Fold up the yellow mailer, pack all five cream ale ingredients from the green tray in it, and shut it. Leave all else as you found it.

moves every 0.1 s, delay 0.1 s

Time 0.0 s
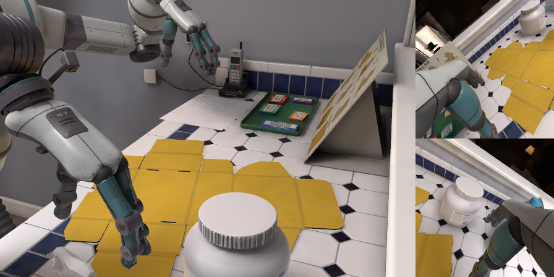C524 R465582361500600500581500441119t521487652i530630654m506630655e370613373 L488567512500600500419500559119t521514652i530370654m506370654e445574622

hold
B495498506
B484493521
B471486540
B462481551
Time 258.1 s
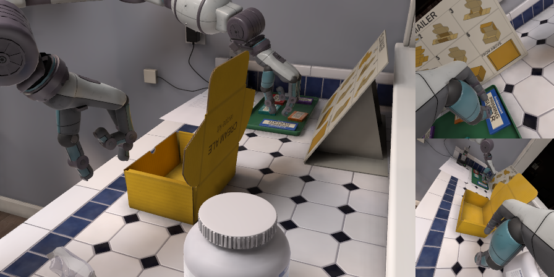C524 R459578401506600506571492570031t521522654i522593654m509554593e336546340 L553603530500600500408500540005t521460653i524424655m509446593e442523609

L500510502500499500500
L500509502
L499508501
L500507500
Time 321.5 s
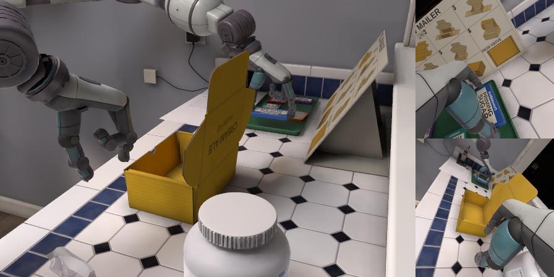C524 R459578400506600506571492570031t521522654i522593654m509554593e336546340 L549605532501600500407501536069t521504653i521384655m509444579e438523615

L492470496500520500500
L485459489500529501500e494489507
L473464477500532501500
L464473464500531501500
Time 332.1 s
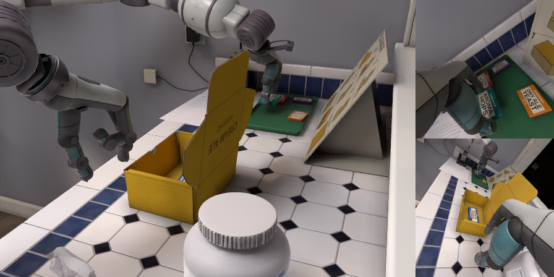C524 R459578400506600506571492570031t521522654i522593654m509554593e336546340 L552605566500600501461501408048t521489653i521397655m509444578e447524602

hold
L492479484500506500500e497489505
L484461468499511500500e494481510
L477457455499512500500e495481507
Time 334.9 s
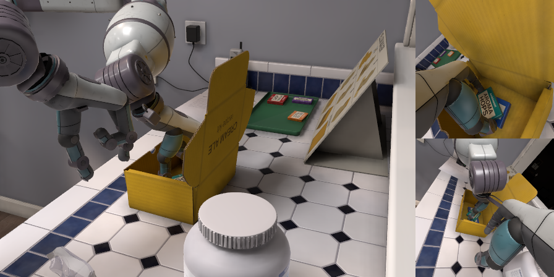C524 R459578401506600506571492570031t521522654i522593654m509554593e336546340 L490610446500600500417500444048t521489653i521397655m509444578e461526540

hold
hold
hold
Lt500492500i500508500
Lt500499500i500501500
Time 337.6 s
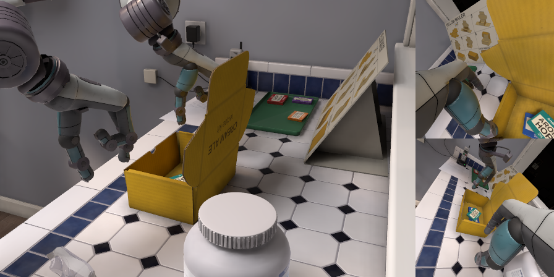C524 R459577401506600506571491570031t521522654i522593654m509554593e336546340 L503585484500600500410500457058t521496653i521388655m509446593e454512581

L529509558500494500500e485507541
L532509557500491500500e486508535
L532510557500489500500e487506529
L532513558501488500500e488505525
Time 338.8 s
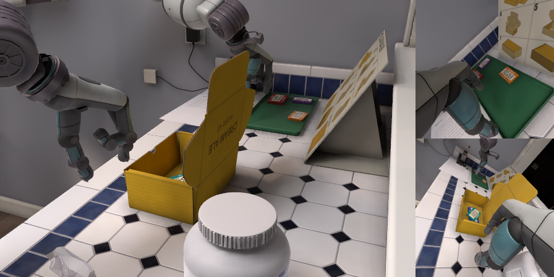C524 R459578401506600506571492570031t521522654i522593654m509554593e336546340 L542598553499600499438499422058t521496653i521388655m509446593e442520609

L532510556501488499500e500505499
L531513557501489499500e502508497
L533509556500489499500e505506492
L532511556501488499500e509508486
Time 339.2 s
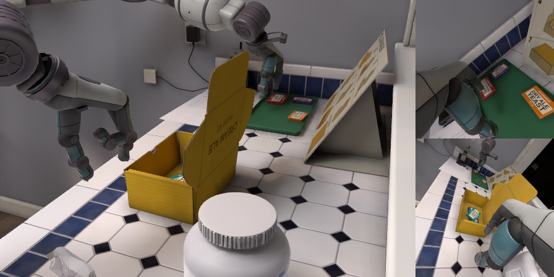C524 R459578401506600506571492570031t521522654i522593654m509554593e336546340 L556602577499600499452499412058t521496653i521388655m509446593e443523607

L525508543501491499500
L512505520501496499500
L504499503
hold
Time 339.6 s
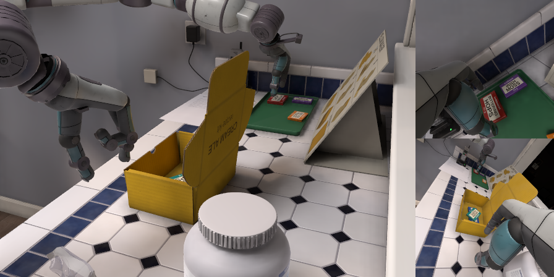C524 R460578401506600506571492570031t521522654i522593654m509554593e336546340 L563605589499600499459499409058t521496653i521388655m509446593e445525604

hold
L500512499501500499500t500499500i500501500
L501523500502500499500
L500521500
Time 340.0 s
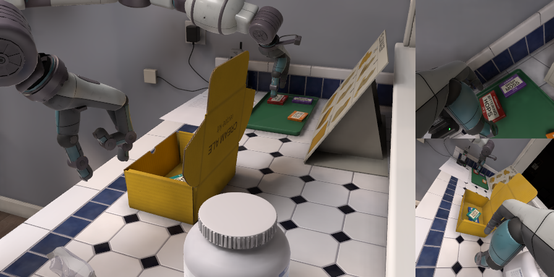C524 R459578401506600506571492570031t521522654i522593654m509554593e336546340 L562609588500600501459501409057t521495653i521389655m509446593e446527603

L500510499
L498503496
L496500493
L497499494
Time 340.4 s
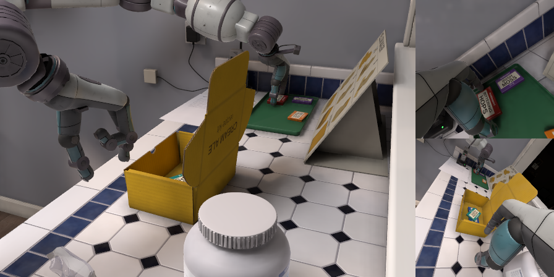C524 R459578401506600506571492570031t521522654i522593654m509554593e336546340 L562612587501600501459502409057t521495653i521389655m509446593e446528603

L499500497
hold
hold
L500502501t500498500
L501504502t500495500
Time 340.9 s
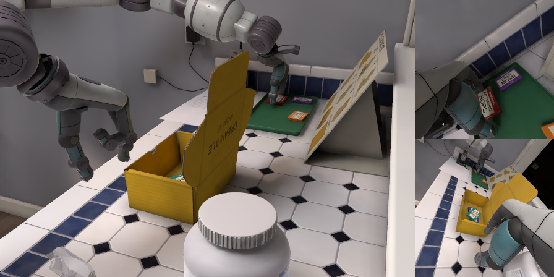C524 R459578401506600506571492570031t521522654i522593654m509554593e336546340 L562612586501600502459502409057t521495653i521389655m509446593e446528603

L502506503t500495500
L502505503t500495500
L501503502t500495500
hold
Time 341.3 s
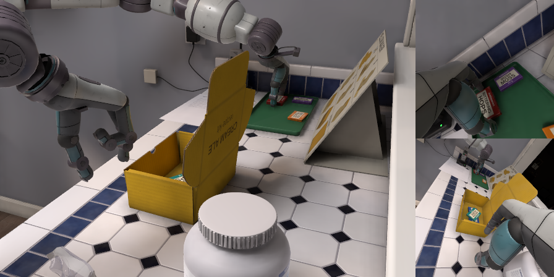C524 R459578400506600506571492570031t521522654i522593654m509554593e336546340 L562613587500600501459501409053t521491653i521389655m509446593e446529602

Lt500495500
Lt500495500
Lt500495500
hold
L500497501t500495500
L500491501e501494500
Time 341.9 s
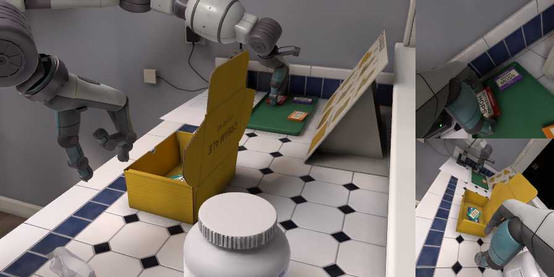C524 R459578400506600506571492570031t521522654i522593654m509554593e336546340 L562613587500600501459501409048t521486653i521389655m509446593e446529603

L501480501t500501500e499489502
L501474500t500497500i501506501m500500499e498488503
L499482500t500491500i501512501m500500496
L499493500t501486499i501515500
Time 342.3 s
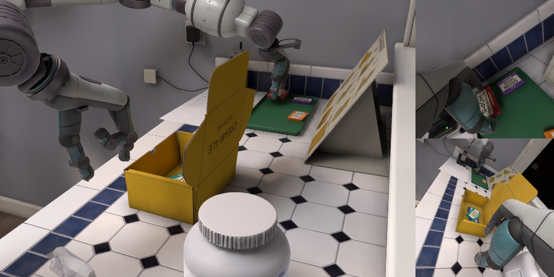C524 R459578400506600506571492570031t521522654i522593654m509554593e336546340 L562605587501600501459502409046t521485653i521391655m509446591e445524604

Lt501486499i501513500m500500496
Lt501486499i501513500m500500496
Lm500500496
Lm500500496
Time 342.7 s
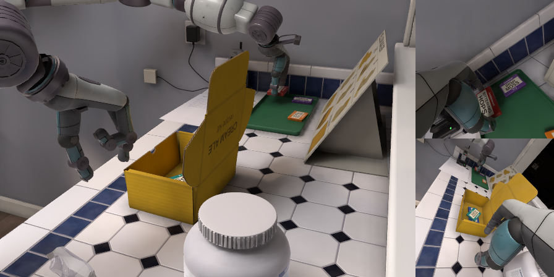C524 R459578401506600506571492570031t521522654i522593654m509554593e336546340 L562605588501600501459502409045t521485653i521392655m509446586e445524604

L496490491500502500500m500500496
L490474475499506500500
L484463462499509500500m500500496
L478464455499510501500e493484510
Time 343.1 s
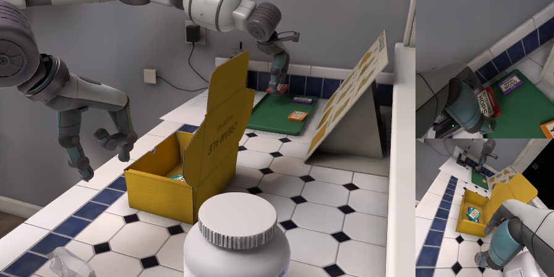C524 R460578401506600506571492570031t521522654i522593654m509554593e336546340 L558596579501600501452501412045t521485653i521392655m509446581e443521607

L475474450499509501500e496486505
L473485445499508501500m500499499e501492499
L471495442500507501500e503496495
L469498441500506501500e506495490
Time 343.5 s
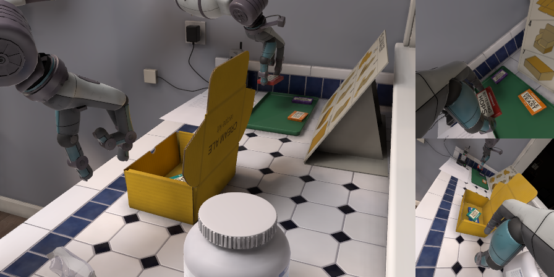C524 R459578401506600506571492570031t521522654i522593654m509554593e336546340 L548588559501600500443501418046t521485653i521392655m509445579e443517608

L469497439500506501500e508495486
L468499439499506502500e510497483
L468500440499505502500e512498479
L469498441500505501500e511497479
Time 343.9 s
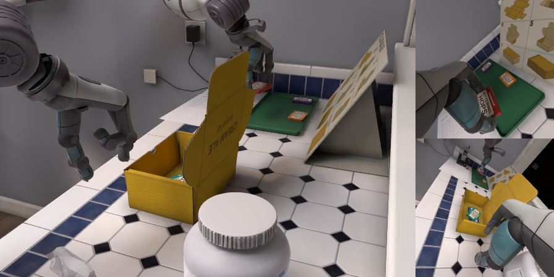C524 R459578401506600506571492570031t521522654i522593654m509554593e336546340 L535587534501600500436500423046t521485653i521392655m509445579e446515602

L469498441500506501500e512497476
L468500441500506501500e513496472
L469499440500506501500e514497468
L470498440500506501500e514497465
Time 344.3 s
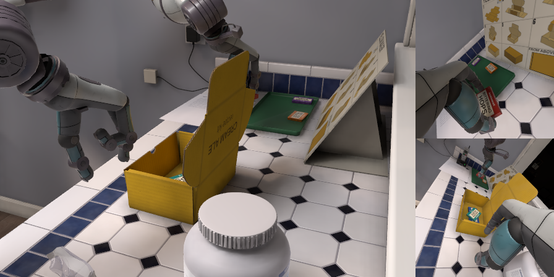C524 R459578401506600506571492570031t521522654i522593654m509554593e336546340 L519586507501600500429501430046t521485653i521392655m509445579e451514590

L470500440500506501500e514498462
L470498440499505501500e513497461
L470498440499505501500e512498458
L470498441500506501500e511499455
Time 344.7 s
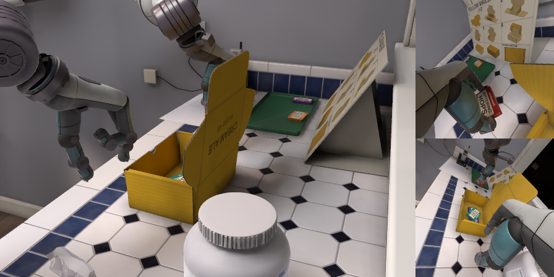C524 R459578401506600506571492570031t521522654i522593654m509554593e336546340 L506586481500600500424500435046t521485653i521392655m509445579e457513574

L470498441500506500500e509498454
L470499441500506500500e507498454
L474506446500505500500e506504453
L480522454500504501500e504511458
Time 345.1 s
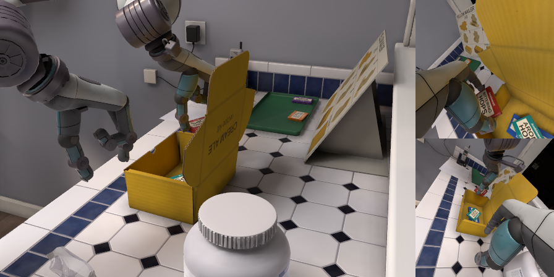C524 R459578400506600506571492570031t521522654i522593654m509554593e336546340 L494586457501600500418501442046t521485653i521392655m509445579e460513553

L488539465e503520466
L497543475499501500500e502522474
L500543487e501523484
L501530495
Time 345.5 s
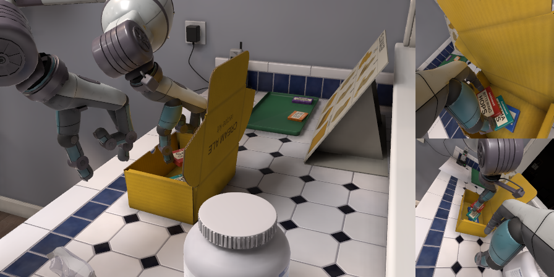C524 R459578400506600506571492570031t521522654i522593654m509554593e336546340 L490601446499600501417500444046t521485653i521392655m509445579e461522541

L501514500
hold
L499501501
hold
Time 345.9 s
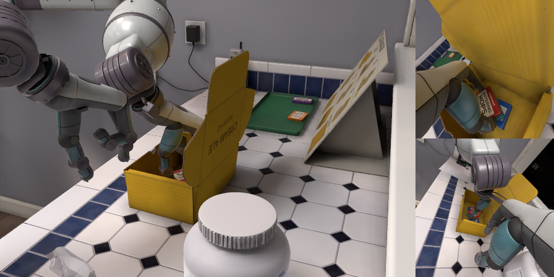C524 R459578401506600506571492570031t521522654i522593654m509554593e336546340 L490607445500600500417500444046t521485653i521392655m509445579e460524541

hold
Lt501493499i500506500
Lt501500500i500500501
Lt500501500i500499500
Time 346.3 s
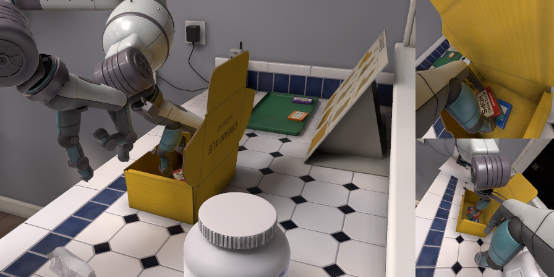C524 R459578400506600506571492570031t521522654i522593654m509554593e336546340 L490607445500600500417500444047t522485653i521392655m509445579e460524541

hold
Lt499501500i500500499
Lt500501500i500499500
Lt500505500i500495500m500500501
Lt500510500i500495500m500501507
Lt500508500i500497500m500500507
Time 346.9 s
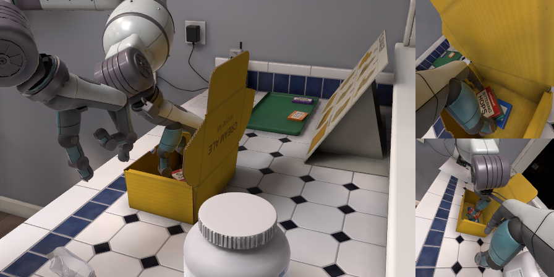C524 R459578401506600506571492570031t521522654i522593654m509554593e336546340 L490607445500600500417500444058t521494653i521385655m509446583e460524541

Lt500504500i501500500m500500507
Li500502500m500500507
Lm500501506
L500494500i500502500m500500504
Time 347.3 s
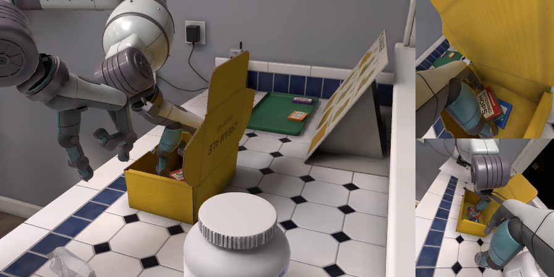C524 R459578400506600506571492570031t521522654i522593654m509554593e336546340 L490607445500600500417500444059t521496653i521387655m509446591e460524541

L500483500m500500502
L499469502e500483506
L496458506e499475510
L499457518500499500500
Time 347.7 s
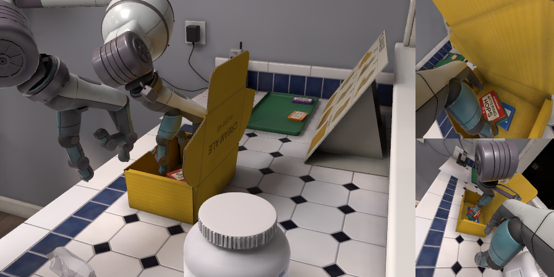C524 R459578400506600506571491570031t521522654i522593654m509554593e336546340 L490593447500600500417500444059t521496653i522388655m509446593e460518543

L507467535500497500500
L515483551500496501500e497492545
L521492559500495501500e494493552
L524497562500494500500e492497551
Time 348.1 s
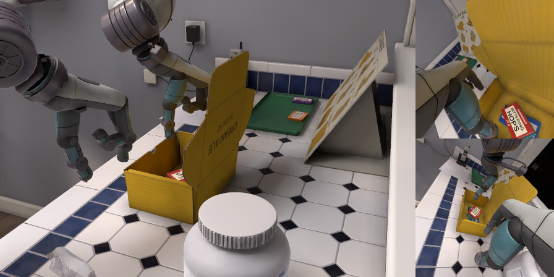C524 R459578401506600506571492570031t521522654i522593654m509554593e336546340 L497586469500600499421500439059t521496653i522388655m509446593e459513561

L526499560500494500500e490500548
L529503558501493500500e490504542
L535502554501491500500e491503533
L539506552501490500500e492504527
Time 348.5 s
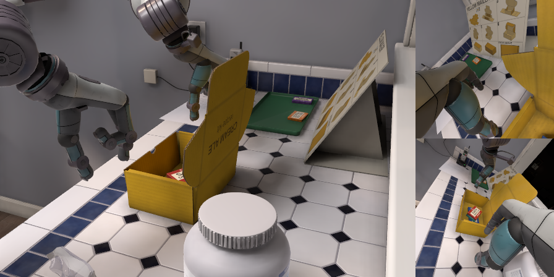C524 R459578401506600506571491570031t521522654i522593654m509554593e336546340 L508586490500600500427500431059t521496653i522388655m509446593e455513580

L543506550500491500500e493503522
L543505550500491500500e493503520
L541504550500490499500e494506517
L541505550500490499500e496506512
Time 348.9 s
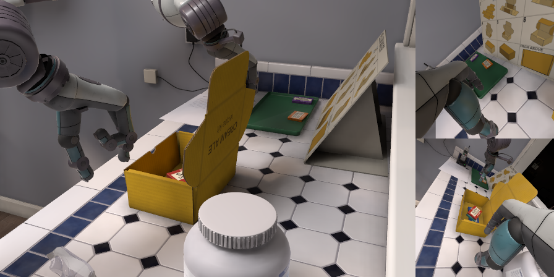C524 R459578401506600506571492570031t521522654i522593654m509554593e336546340 L528589514499600499439499421058t521496653i522388655m509446593e452515588

L543507550501490499500e497505508
L545510548501491499500e500506501
L546514545500492499500e502509497
L548517541500493499500e505510489
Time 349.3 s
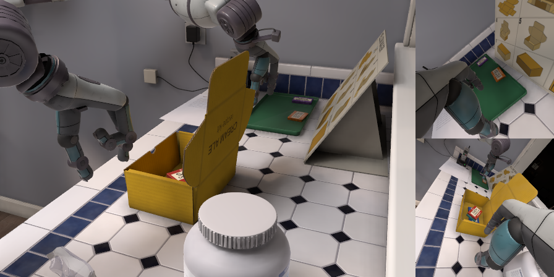C524 R459578400506600506571492570031t521522654i522593654m509554593e336546340 L548593534499600499450499413058t521496653i522388655m509446593e452518589

L550521538501493499500e508512479
L551521535501493498500e510515472
L550524534501494498500e512520465
L538520526501495498500e509518469
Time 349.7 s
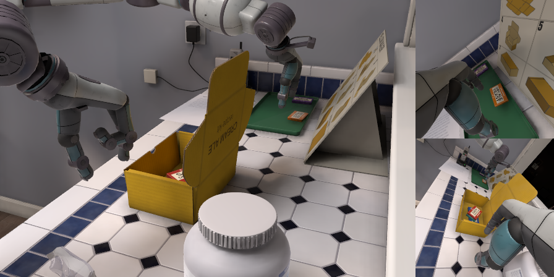C524 R459578401506600506571492570031t521522654i522593654m509554593e336546340 L567602547498600499458499409058t521496653i522388655m509446593e456525578

L519509512
L505501502
hold
hold
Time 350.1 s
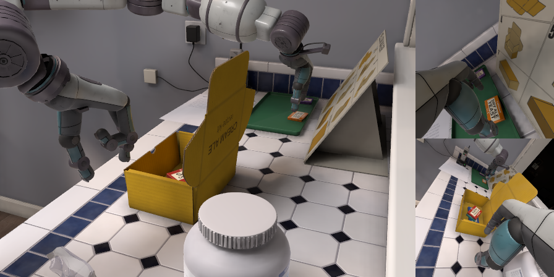C524 R459578401506600506571492570031t521522654i522593654m509554593e336546340 L572604551500600500460500408058t521496653i522388655m509446593e457527573

hold
hold
L502502498
hold
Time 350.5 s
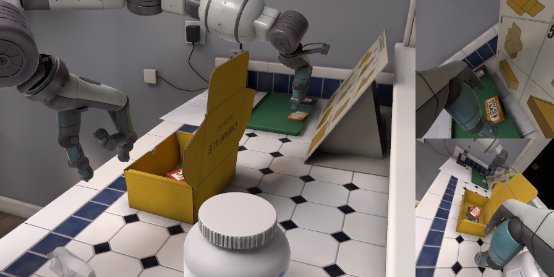C524 R459578400506600506571492570031t521522654i522593654m509554593e336546340 L572604550500600500460500408058t521496653i522388655m509446593e457527573

hold
hold
hold
L500502500t500499500i500501500
L500504500t500495500i500504500
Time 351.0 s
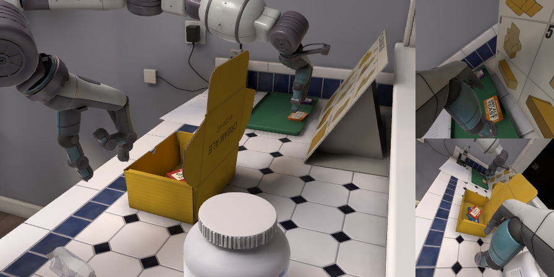C524 R459578401506600506571492570031t521522654i522593654m509554593e336546340 L572604550500600500460500408058t521496653i522388655m509446593e457527573

L500504500t500492500i500508500
L500503500t500490500i500510500
L500503500t500489500i500511500
L500504500t500490500i500511500
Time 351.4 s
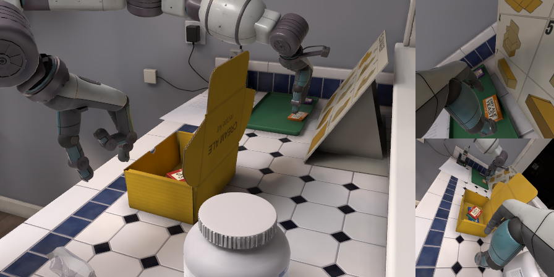C524 R459578400506600506571492570031t521522654i522593654m509554593e336546340 L572606550500600500460500408042t522485653i522399655m509446593e458528572

L500504500t500491500i501511500
L500504500t500491500i501510500
L500505500t500491500i501510500
L500505500t500490500i501511500
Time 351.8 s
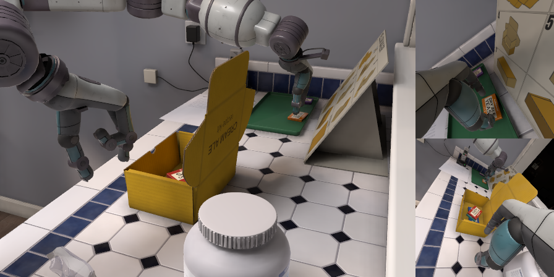C524 R459578400506600506571492570031t521522654i522593654m509554593e336546340 L572608550500600500460500408024t521473653i523413655m509446593e458529572

L499504500t500490500i501511500
L499504500t500489500i501511500
L500506500t500489500i501505500
L500507500t500496500i501504500
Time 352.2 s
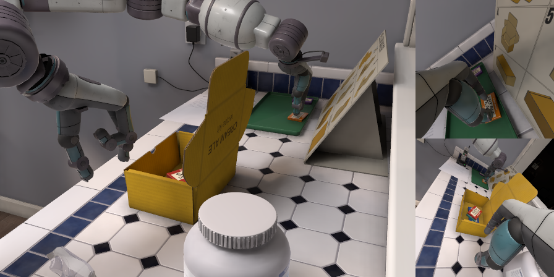C524 R459578400506600506571492570031t521522654i522593654m509554593e336546340 L572610550500600500460500408007t522462654i524425655m509446593e458530572

L500507500t500499500i500501500
L500507500t500496499i500506499m500500499
Lt500491497i501510497m500500496
L500507499t501488496i502512496
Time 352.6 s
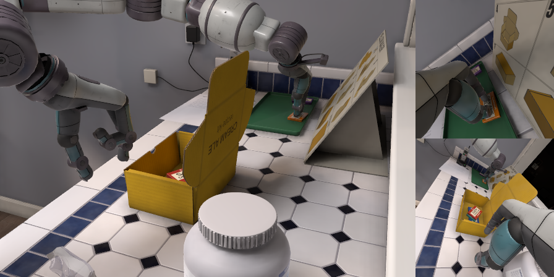C524 R459578400506600506571491570031t521522654i522593654m509554593e336546340 L572611550501600500460500408000t522458653i524428655m509446592e458531571

Lt500493498i501507498m500500496
Lt500498500i500502500m500500496
Lt501497499i500502499m500500496
Lt501498500i500501500m500500496
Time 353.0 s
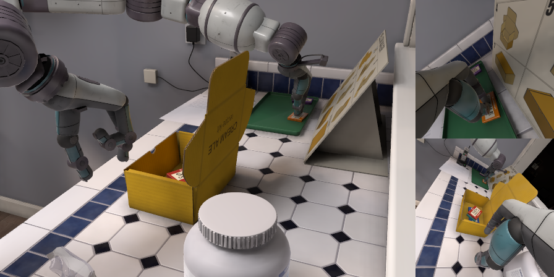C524 R459578400506600506571491570031t521522654i522593654m509554593e336546340 L572611550501600500460500408000t521451651i525435653m509446586e458531571

L500504500t501500500i500499500m500500496
L498504501t500502501i499498501m500500496
L495504503t500503501i499497501m500499498
L493504504t500504501i499496501m500500502
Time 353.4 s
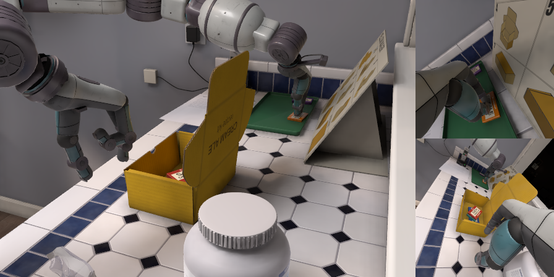C524 R459578400506600506571491570031t521522654i522593654m509554593e336546340 L571611550501600500460500408000t522452652i525434653m509445581e457531573

L492504504i499496501m500500504
L495504503t499504501i499496501m500501505
Lt499503501m500500504
Lt499501501i500498501
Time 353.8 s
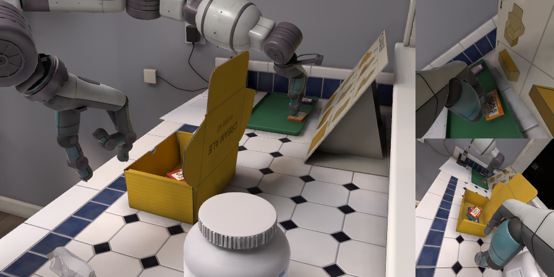C524 R459578401506600506571491570031t521522654i522593654m509554593e336546340 L569611551501600500460500408000t523454652i525432653m509446586e456530576

Lt499500500m500499500
L500504501t499501500m500500499
L501499500t498509501i498490502m500500501
L503495500t498525502i497474502m500501504e500494497
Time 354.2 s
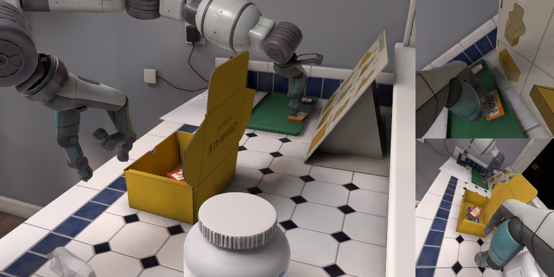C524 R459578400506600506571492570031t521522654i522593654m509554593e336546340 L569611551500600500460500408000t522456653i525430654m509445587e456530576

L504495499500501500500t499532501i497469501m500500506
L503497498500503500500t500526500m500500503
L501501498501503500500t500514499i499486499m500500502
L502501499501503500500
